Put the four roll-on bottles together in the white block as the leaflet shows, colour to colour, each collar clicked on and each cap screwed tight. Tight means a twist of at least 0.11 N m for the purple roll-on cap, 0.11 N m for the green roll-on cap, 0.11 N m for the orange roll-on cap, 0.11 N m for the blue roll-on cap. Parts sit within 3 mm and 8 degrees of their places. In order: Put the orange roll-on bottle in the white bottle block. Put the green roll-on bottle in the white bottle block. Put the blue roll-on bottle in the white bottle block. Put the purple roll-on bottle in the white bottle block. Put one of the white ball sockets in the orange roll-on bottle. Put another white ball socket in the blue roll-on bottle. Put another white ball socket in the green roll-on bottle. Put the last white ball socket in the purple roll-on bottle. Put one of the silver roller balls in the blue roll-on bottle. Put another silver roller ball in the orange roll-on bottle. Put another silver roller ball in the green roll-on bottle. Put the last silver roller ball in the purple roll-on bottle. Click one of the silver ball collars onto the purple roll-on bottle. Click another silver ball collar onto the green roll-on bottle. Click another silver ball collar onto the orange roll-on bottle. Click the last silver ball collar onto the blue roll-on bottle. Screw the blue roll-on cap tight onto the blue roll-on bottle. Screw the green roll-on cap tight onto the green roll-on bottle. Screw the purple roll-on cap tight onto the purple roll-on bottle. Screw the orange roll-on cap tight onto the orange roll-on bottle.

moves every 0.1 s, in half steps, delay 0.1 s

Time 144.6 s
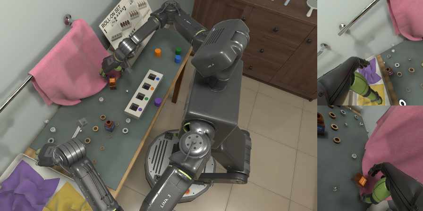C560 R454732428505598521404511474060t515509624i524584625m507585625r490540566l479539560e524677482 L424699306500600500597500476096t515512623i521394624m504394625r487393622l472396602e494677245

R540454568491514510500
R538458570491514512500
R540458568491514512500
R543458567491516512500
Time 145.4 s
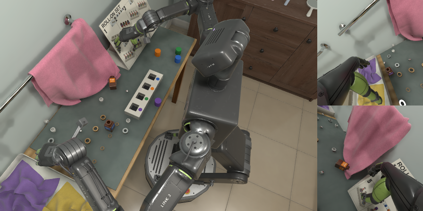C560 R471714457491599506401491495060t515509624i524584625m507585625r490540566l479539560e563672495 L424699306500600500597500476096t515512623i521394624m504394625r487393622l472396602e494677245

R540468562491514510500
R534470552492512508500
R524478535494508507500
R513486520
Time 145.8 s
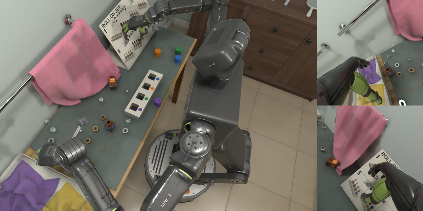C560 R479708470484599501401484506060t515509624i524584625m507585625r490540566l479539560e581671494 L424699307500600500597500476096t515512623i521394624m504394625r487393622l472396602e494677245

R506494508
R503498503500502500500
R502498501
R502498501500500500500
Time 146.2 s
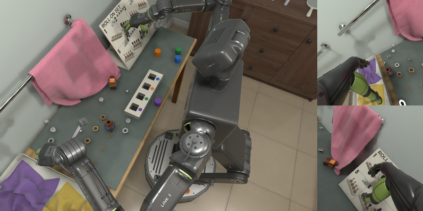C560 R480707471483599501402483507060t515509624i524584625m507585625r490540566l479539560e584671493 L424699307500600500597500476096t515512623i521394624m504394625r487393622l472396602e494677245

hold
hold
R501498498
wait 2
Li501500500r500508501l500501501
Li502500500m501500500r500538496l502520507
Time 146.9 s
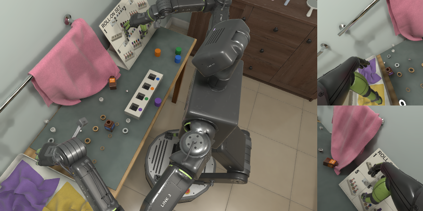C560 R480707471483599501402483507060t515509624i524584625m507585625r490540566l479539560e584671493 L424699307500600500597500476096t515512623i521394624m504394625r487393622l472396602e494677245

Lm502500500r502563471l505552499
Li502500500r502555450l507563472
Lr502529451l505543452
Lr501506472
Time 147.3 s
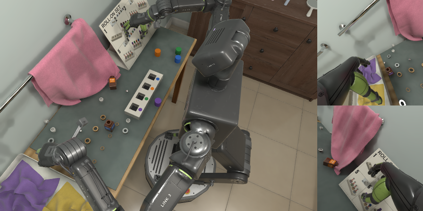C560 R480707471483599501402483507060t515509624i524584625m507585625r490540566l479539560e584671493 L424699307500600500597500476096t515512623i523395624m506394625r489454596l476446602e494677245

Ll500500481
Lr501499497
L503500505t500489501i500515501m500512500r500499498l501500498
L505502512502498501500t500488501
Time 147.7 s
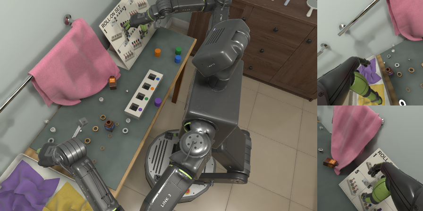C560 R480707471483599501402483507060t515509624i524584625m507585625r490540566l479539560e584671493 L424699307500600500597500476096t515512623i524395624m506394625r490460568l478461561e494677245

L511504528504496499500t500487501i500513500m500512500r500500499
L517508546508494500500t500488500i500509500m500512500
L521512563510492501500t500494500i500505500m500510500
L526518575512492501500t500495500i500504500m500505500
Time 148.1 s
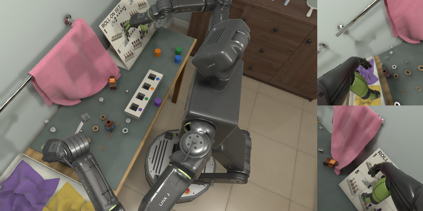C560 R480707471483599501402483507060t515509624i524584625m507585625r490540566l479539560e584671493 L426700313500600503598500479073t515498624i524411625m506408625r490460566l479461560e492679247

L531520580513490499500t500496500i500502500m500501500
L532520583513490499500t501482499i499508500m500507499r500500498l500500498
L530518582515490500500t500494500i500503500m500504500r500500499l500500499
L528520582515490500500t500502500i500499500m501500500r500500501
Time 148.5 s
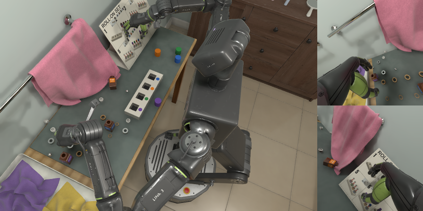C560 R480707472483599501402483507060t515509624i524584625m507585625r490540566l479539560e584671493 L432704330500599513599502486058t515489624i524417626m506415625r490460566l479461560e485683254

L527518579514490502500r500500501l500500501e465518549
L525514577512490501500
L525512577513490499500t500502500m500499500
L529516578515490500500
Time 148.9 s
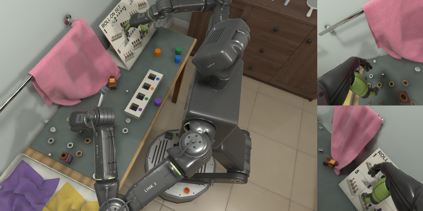C560 R480707472483599501402483507060t515509624i524584625m507585625r490540566l479539560e584671493 L437708348498597522600504494060t515490624i524416626m507416625r490460566l479461560e477687264

L531516578514490502500
L533518579512490501500
L533518581513490499500e474524576
L531516580515490500500
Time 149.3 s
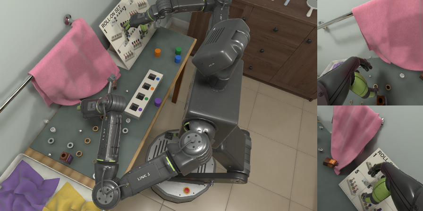C560 R480707472483599501402483507060t515509624i524584625m507585625r490540566l479539560e584671493 L444712366496595532600504502061t515491624i524416626m507415625r490460566l479461560e471694279

L531514580514490502500
L530514582512492501500
L530516582513490499500
L526520581515490500500e502522581
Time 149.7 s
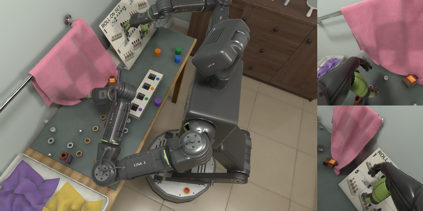C560 R480707472483599501402483507060t515509624i524584625m507585625r490540566l479539560e584671493 L450716385493591540599504509061t515491624i524416626m507415625r490460566l479461560e467699297

L518532575514490502500
L508548564512492501500
L499560558513492499500
L494566556512492501500e521534539
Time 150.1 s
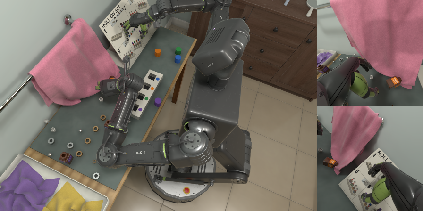C560 R480707472483599501402483507060t515509624i524584625m507585625r490540566l479539560e584671493 L453723402490587548599502517061t515491624i524416626m507415625r490460566l479461560e469705312

L493564552512492501500
L495556544510492501500
L498546532508494500500
L501528519
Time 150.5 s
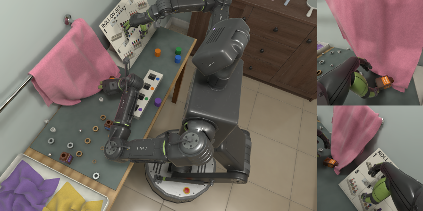C560 R480707472483599501402483507060t515509624i524584625m507585625r490540566l479539560e584671493 L452737414487583554597500523061t515491624i524416626m506415625r490460566l479461560e473713319

L500512508
hold
hold
L503498497
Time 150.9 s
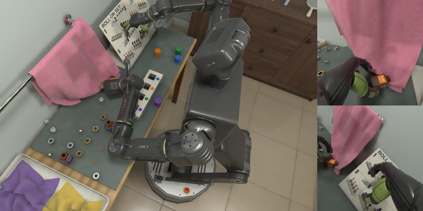C560 R480707472483599501402483507060t515509624i524584625m507585625r490540566l479539560e584671493 L452741418486582556597500524061t515491624i524416626m507415625r490460566l479461560e475715321

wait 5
L501496496
hold
L501496496
hold
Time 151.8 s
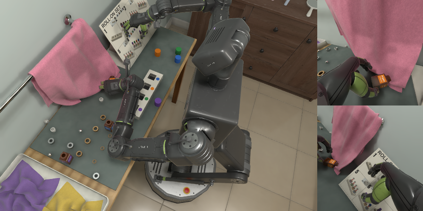C560 R480707472483599501402483507060t515509624i524584625m507585625r490540566l479539560e584671493 L452741417486582556597500524061t515491624i524416626m506415625r490460566l479461560e475715321

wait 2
L502502501502500501500
L503504503
L503506505
L501506504
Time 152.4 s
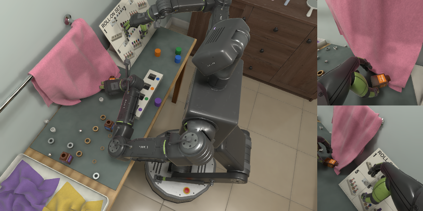C560 R480707472483599501402483507060t515509624i524584625m507585625r490540566l479539560e584671493 L452742418486581556597500524061t515491624i524416626m507415625r490460566l479461560e476716321

L501508504e499498504
L501506502502502501500
L501506504
L501508504
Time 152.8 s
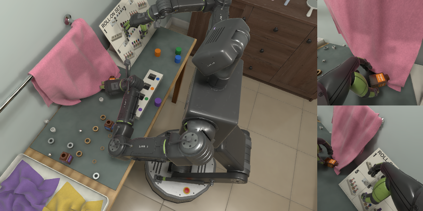C560 R480707472483599501402483507060t515509624i524584625m507585625r490540566l479539560e584671493 L452744419486581557597500523061t515491624i524416626m507415625r490460566l479461560e476716322

L501506504
L501506504500502500500
L501506504
L501506504
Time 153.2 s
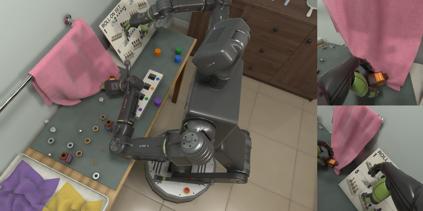C560 R480707472483599501402483507060t515509624i524584625m507585625r490540566l479539560e584671493 L452746421487581557597500523061t515491624i524416626m506415625r490460566l479461560e476716323

L501506504502500501500
L501508502502502501500
L501510502
L501510502
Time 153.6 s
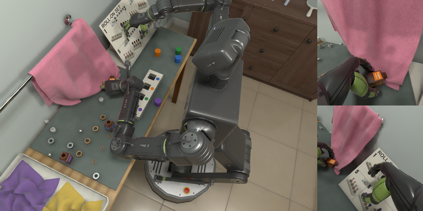C560 R480707472483599501402483507060t515509624i524584625m507585625r490540566l479539560e584671493 L452748422487581558598500522061t515491624i524416626m506415625r490460566l479461560e477717323

L501508502
L501508502502502501500
L501506502
L499506502
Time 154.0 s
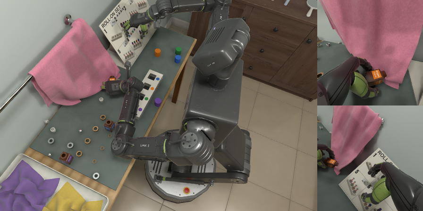C560 R480707472483599501402483507060t515509624i524584625m507585625r490540566l479539560e584671493 L452751423488580558598500521061t515491624i524416626m506415625r490460566l479461560e478718324

hold
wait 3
Lt500496500i500503500m500504500
Lt500495500i500505500m500505500
Lt500495500m500505500
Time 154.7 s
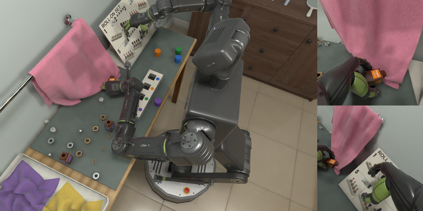C560 R480707472483599501402483507060t515509624i524584625m507585625r490540566l479539560e584671493 L452751424488580558598500521060t515491624i524416626m506416625r490460566l479461560e478718324

Lt500496500i500505500m500505500
Lt500496500i500505500m500505500
Lt500496500i500505500m500505500
Lt500496500i500505500m500505500
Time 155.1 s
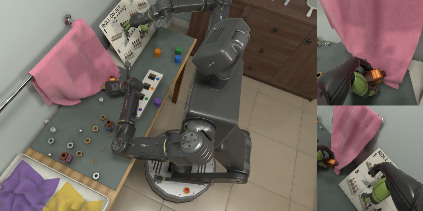C560 R480707472483599501402483507060t515509624i524584625m507585625r490540566l479539560e584671493 L452751424488580558598500521047t515485624i524423626m506423625r490460566l479461560e478718324

Lt500496500i500506500m500505500
Lt500496500i500506500m500505500
Lt500496500i500506500m500499500
Lt500496500i500501500
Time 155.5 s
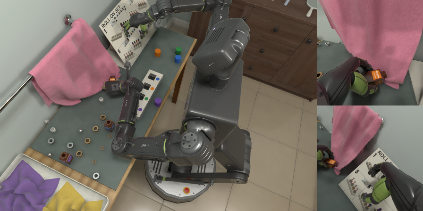C560 R480707472483599501402483507060t515509624i524584625m507585625r490540566l479539560e584671493 L452751424488580558598500521037t515481625i524429626m506428625r490460566l479461560e478718324

Lt500490498i499505498m500505498r500500499l500500499
Lt502477494i499512496m499513496r500500497l501500497
Lt503466488i498519494m499519494
Lm499516494r500500497
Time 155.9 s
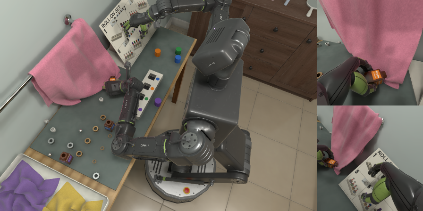C560 R480707472483599501402483507060t515509624i524584625m507585625r490540566l479539560e584671493 L452751424488580558598500521033t515478624i524430625m506429625r490460564l479461558e478718324

Lt503466488i497520494m500517494r500500497l501500497
hold
Lr500500497
Lr500500497l500500498
hold
L502494499
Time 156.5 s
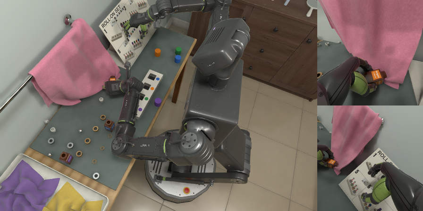C560 R480707472483599501402483507060t515509624i524584625m507585625r490540566l479539560e584671493 L452751424488580558598500521032t515477624i523431625m507430625r491460559l479461554e478718324

L503486497r499499498l500499498
L503472495e489486501
L504460493
L504448493t504466487r500499499l500499499
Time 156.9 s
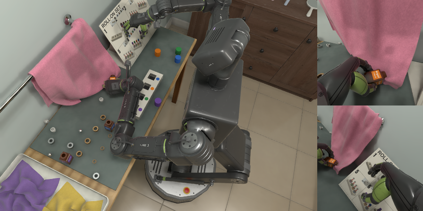C560 R480707472483599501402483507060t515509624i524584625m507585625r490540566l479539560e584671493 L452747423488580558598500521032t515477624i523431625m507430625r490459557l479460552e477717324

L504438491
L506436491
L506440491r500498499l500499500e484474504
L504438491
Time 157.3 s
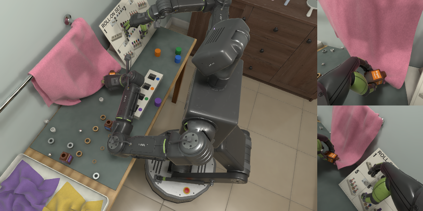C560 R480707472483599501402483507060t515509624i524584625m507585625r490540566l479539560e584671493 L453735422488580558598500521032t515477624i523431625m507430625r490459557l478459551e475713324

L504438491
L507438489
L505440489
L502442484e485470500
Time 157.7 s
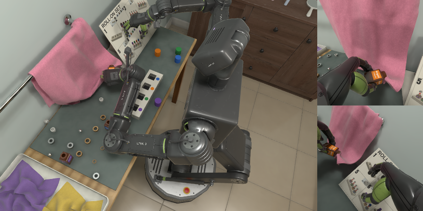C560 R480707472483599501402483507060t515509624i524584625m507585625r490540566l479539560e584671493 L454722420488580558598500521032t515477624i523431625m507430625r490457556l478458551e472708325

L502444478
L498448467
L496450460
L493456457e481466468
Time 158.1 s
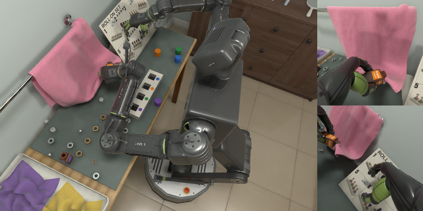C560 R480707472483599501402483507060t515509624i524584625m507585625r490540566l479539560e584671493 L454711415488580558598500521032t515477624i523431625m507430625r490457556l478458551e469703323

L491462454e474446456
L490468450e476444448
L489472448
L489474446
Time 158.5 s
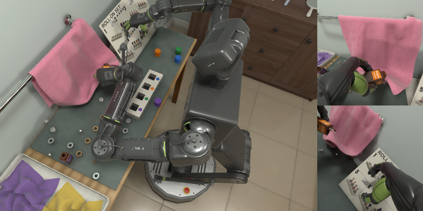C560 R480707472483599501402483507060t515509624i524584625m507585625r490540566l479539560e584671493 L451704405487580558598500521032t515477624i523431625m507430625r490457556l478458551e464693314

L492474444e497486450
L490474444
L489474446
L490476450
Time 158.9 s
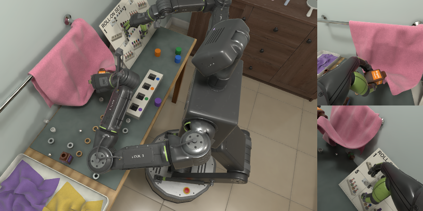C560 R480707472483599501402483507060t515509624i524584625m507585625r490540566l479539560e584671493 L449698393488580558598500521032t515477624i523431625m507430625r490457556l478458551e464690303

L491478454
L495482466
L497488479
L501494490i499519495m498517494
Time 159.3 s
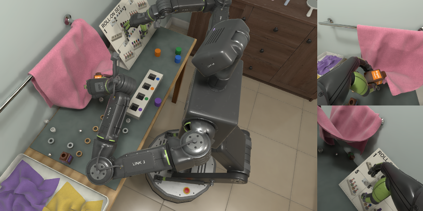C560 R480707472483599501402483507060t515509624i524584625m507585625r490540566l479539560e584671493 L447695385488580558598500521032t515477624i523431625m507430625r490457556l478458551e464689294

hold
hold
hold
hold
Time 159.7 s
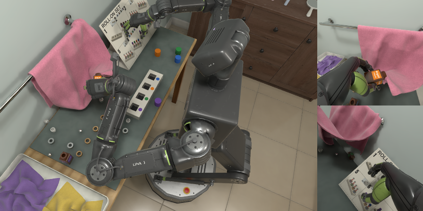C560 R480707472483599501402483507060t515509624i524584625m507585625r490540566l479539560e584671493 L447694384488580558598500521032t515477624i525431626m506430625r490457556l478458551e465689294

hold
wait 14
R500502492500502500500t500505500i500495500m500495500
R496508483501506502500
R492520469501512502500t500505500i500495500m500495500
